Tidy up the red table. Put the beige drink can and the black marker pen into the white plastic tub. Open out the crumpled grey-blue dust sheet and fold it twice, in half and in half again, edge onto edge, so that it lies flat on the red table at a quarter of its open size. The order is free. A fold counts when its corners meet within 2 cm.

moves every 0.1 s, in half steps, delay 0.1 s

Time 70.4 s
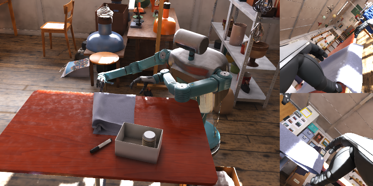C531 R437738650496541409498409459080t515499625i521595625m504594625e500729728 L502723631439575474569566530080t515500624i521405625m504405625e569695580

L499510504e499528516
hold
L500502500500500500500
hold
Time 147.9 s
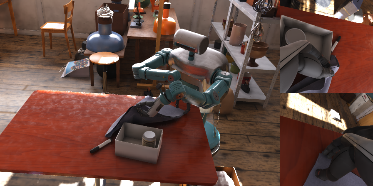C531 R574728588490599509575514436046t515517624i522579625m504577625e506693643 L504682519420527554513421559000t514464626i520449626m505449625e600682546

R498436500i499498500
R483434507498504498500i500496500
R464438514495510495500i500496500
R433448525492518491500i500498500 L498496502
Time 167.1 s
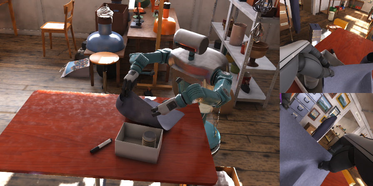C531 R489679543478588458459453422000t515536626i521551626m505550625e500675650 L523678508452565559568485572000t514464626i520450626m505448626e610675541

R500494498 L495488497476518502500
R500494498 L495486495476518504500
R500492500 L495484497476518504500
R500492500 L497486496474518504500
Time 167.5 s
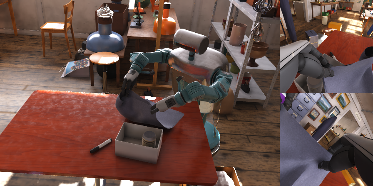C531 R489678542478588458459453422000t515536626i521551626m505550625e501674649 L522675507458573554577497564000t514464626i520450626m505448626e606670545

R500494498 L497486496475518506500
R500494498 L497486496475516506500
R498494498 L498488498479514506500
L500492500485512505500e492486511
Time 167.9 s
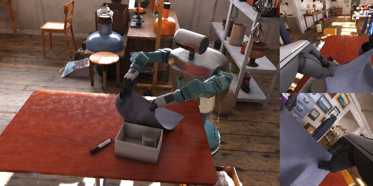C531 R489677542478588458459453422000t515536626i521551626m505550625e502673649 L522673506461580545584511553000t514464626i520450626m505448626e601664549

R498498500 L500494500490508504500e491488510
hold
hold
hold
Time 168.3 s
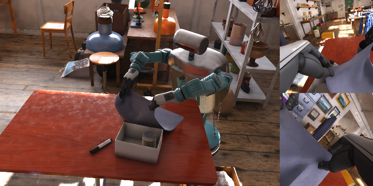C531 R488676542478588458459453422000t515536626i521551626m505550625e502673648 L522671506461582541586517547000t514464626i520450626m505448626e600662551

hold
R500500500
Le495492507
R500500502
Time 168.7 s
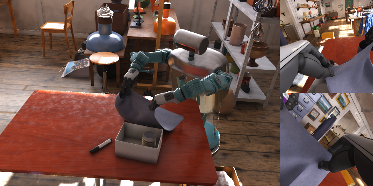C531 R488676542478588458459453422000t515536626i521551626m505550625e502673648 L522671506461582541586517547000t514464626i520450626m505448626e600661551

Le511510490
R503502504 L504502501e533536468
R509508507 L516512510496502501500e563570441
R515514508502500500500 L528522522494506501500e577576441
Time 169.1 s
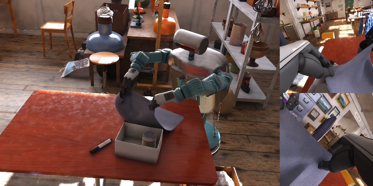C531 R489676542478588458459453422000t515536626i521551626m505550625e502674649 L522671506461583541586518547000t514464626i520450626m505448626e602664549

R524520512502502498500 L541522530492510501500
R529526514504504497500 L549534537492514501500
R529526516 L551538540490514502500
R531524519502502500500 L554534546490514502500
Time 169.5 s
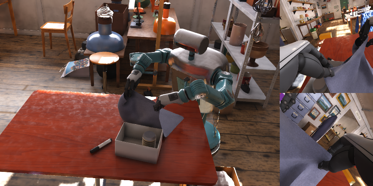C531 R493680544478589460458454422000t515536626i521551626m505550625e500675650 L529677512463585539589520540000t514464626i520450626m505448626e618678538

R533524527502502500500 L553528552490516500500
R534526533502502498500e484508515 L549528553490516500500
R533524539502504498500e481506521 L548524557490516500500e564522496
R534522547 L547520563489516498500
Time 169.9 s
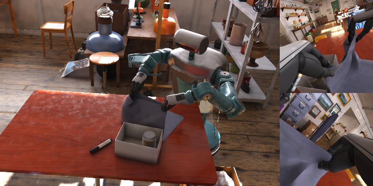C531 R500686550478590461456455422000t515536626i521551626m505550625e497678653 L540683521466587535592524529000t514464626i520450626m505448626e632688535

R535522551502502500500 L545518566487516496500
R533524551502502500500 L543520564488516498500
R532526549500504500500 L541524562488518498500
R532528549 L540526560488518498500
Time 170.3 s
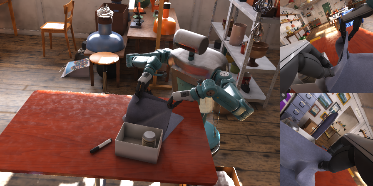C531 R508690560478590462455456423000t515536626i521551626m505550625e494681657 L549687534470591530595526517000t514464626i520449626m505449626e644691535

R530532548 L538530557488516498500
R527534544500502500500e490512516 L537536553488516498500
R525538541500504500500e492512513 L534540549488516498500
R523540539500504502500 L532544545488514498500
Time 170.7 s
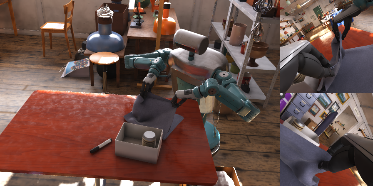C531 R515697570477589461454455424000t515536626i521551626m505550625e491684661 L557694546474593524596526503000t514464626i520449626m505449625e654693537

R520542537500504502500 L529546544488514500500
R520542535 L527546542488516500500
R518538534498502500500 L526542538488514500500
R515534528498502500500 L524538533490512500500
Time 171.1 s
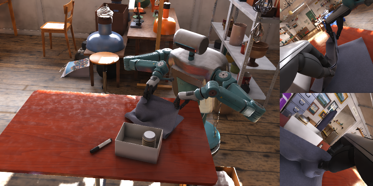C531 R520705577475589461452454425000t515536626i521551626m505550625e490689663 L563703555475595518596526491000t514464626i520449626m505449625e662695539

R509522519 L518524523494508499500
R503510508 L510512511i500513495
hold
hold
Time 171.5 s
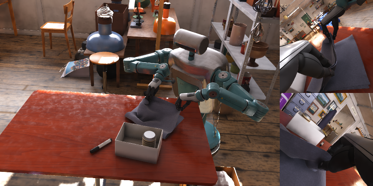C531 R523710581475588460452453426000t516536626i521551626m505550625e490692664 L566708559476596514595526485000t514464626i520448626m505449625e666695541

hold
hold
R500510510504502499500 L506512509497496492500
R503520520508504497500 L507526521494492487500
R506528527511504494500e498504502 L509538533491490483500
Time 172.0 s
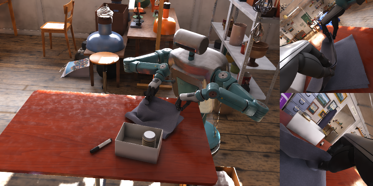C531 R523711582475589461451454426000t516536626i521551626m505550625e490693664 L566709560477596513596525485000t515463626i521448626m505449626e666695541

R507532531513506492500e499506504 L512542537489488480500e483498493
R505532532513506492500e499510504 L510542535488488478500
R505532528515506492500e500512502 L507540529490488475500
R500534522516506489500 L504542524492488475500
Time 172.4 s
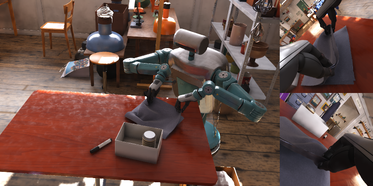C531 R525717589479593469447462424000t516536626i521550626m505550625e490694664 L568717567489599505599511492000t515463626i521448626m505448626e662695539

R497530517515506490500 L503538520494490477500
R494528511513504492500 L500534514496492478500
R493524505511502494500 L499530506497494482500
R492520501509502494500 L500528500497496484500
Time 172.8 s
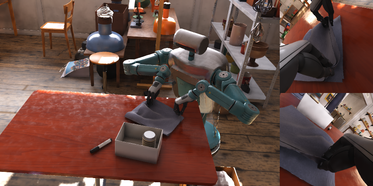C531 R526724593484596479442474423000t517536626i521550625m505550625e490697665 L568724571504600501600496499000t515463626i521448626m505448626e652698537

R492516499507500495500 L500524498498496488500
R492512499 L502516500501498492500
hold
hold
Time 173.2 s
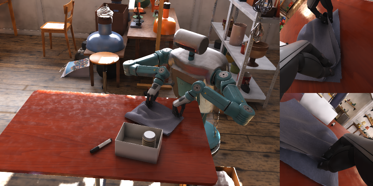C531 R526727593488598483441479422000t517535626i521550625m505550625e490699666 L568728571511599500599489501000t515463626i521448626m504448626e647699537

hold
hold
hold
hold
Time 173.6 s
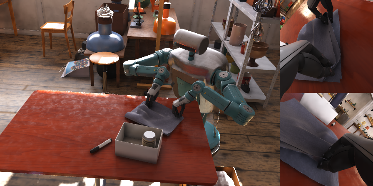C531 R526727593488598483441479422000t517535626i521550625m505549624e490699666 L568728571511599500599489501000t515463626i521448626m504448626e647699537

R496500501504502499500
R496498503506502497500t499512495i500496498m499502500
R497496505507502495500t499498498i501511501m499513501
R497496505507500495500t499488498i500519501m500520501
R500496502507500495500t498485500i500520500m500519501 L504508499
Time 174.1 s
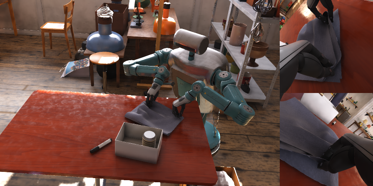C531 R526727594490598486440483422002t517536625i521552626m504553625e490699665 L568728571511599500599489501000t515463626i521448626m504448626e647699537

R504494501507500495500t499488500m500513500
R505496503508500497500t500495500i500505499m500507500
R503498504506500497500t500499500m500504500
R503500504505500495500
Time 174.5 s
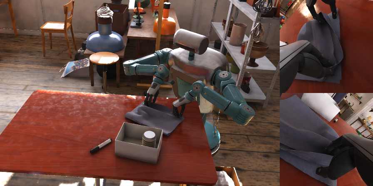C531 R526726595493599491440489421035t515522624i521571626m504573625e490698665 L568728571512599500599488501000t515463626i521448626m504448625e647699537

R503502504507500495500e500492500
R503500504507500495500m500500499
R502500502505500495500m500499500e498484500
R502500502504500497500m500498500e498486500
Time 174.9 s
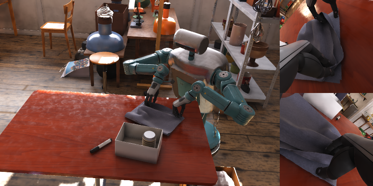C531 R527726596496600496439494421036t515522625i521571625m504574625e490697665 L568728571512599500599488501000t515463626i521448626m504448625e647699537

hold
Rm500498500
hold
hold
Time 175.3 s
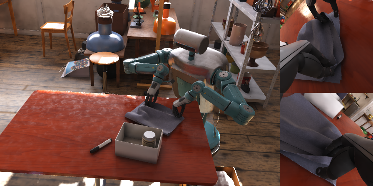C531 R527726596498600497439496421034t515522625i521571625m504572625e490695665 L568728571512599500599488501000t515463626i521448626m504448625e647699537

hold
R497502505502492498500
R492504511502484498500
R485504519504476497500
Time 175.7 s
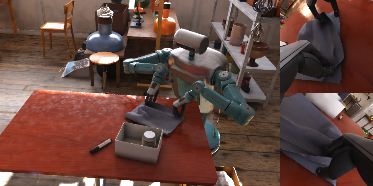C531 R527726597499600498442497418034t515522625i521571625m504571625e489695665 L568728571512599500599488501000t515463626i521448626m504448625e647699537

R483504523504472497500
R484502527504470497500
R484502527504470499500
R482500527504472499500
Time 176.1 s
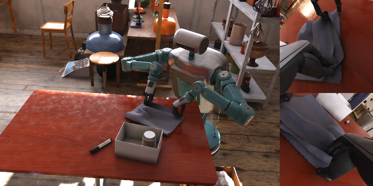C531 R524727602500600500460500408034t515522625i521571625m504571625e485697675 L568728571512599500599488501000t515463626i521448626m504448625e647699537

R482500527504472499500
R482500527502472500500
R482500527502474500500
R488500524502478498500
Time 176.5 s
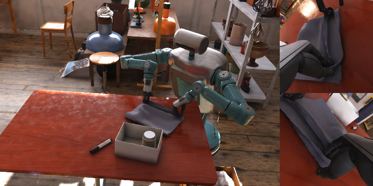C531 R521727608500600502480502402035t515522625i521571625m504572625e483697686 L568728571512599500599488501000t515463626i521448626m504448625e647699537

R489500518502482500500
R491502510502490500500m499499500
Rm499498500
R498500500
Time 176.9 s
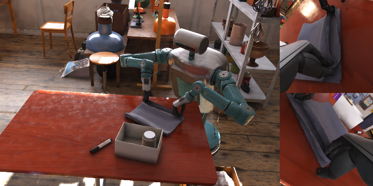C531 R519727611501600503492503400036t515522625i521572625m504573626e482697693 L568728571512599500599488501000t515463626i521448626m504448625e647699537

Ri500498500m499497500
hold
R498494500m499497499
R498484500i499497500m499497499
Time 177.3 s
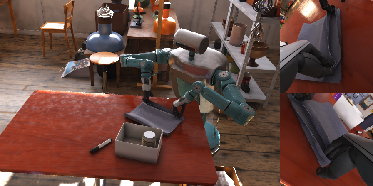C531 R519727611501600503492503400035t515522625i521572626m504572626e482697693 L568728571512599500599488501000t515463626i521448626m504448625e647699537

R498476500
R498474498m500497499
R498470500
R496462501500504500500e497472496
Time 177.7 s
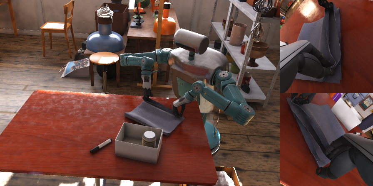C531 R520722611501600503492503400034t515522625i520571626m504572626e482695692 L568728571512599500599488501000t515463626i521448626m504448625e647699537

R493452507496508501500i501498499
R488442514494514503500m499497499
R487440518492516503500
R486448516492516501500
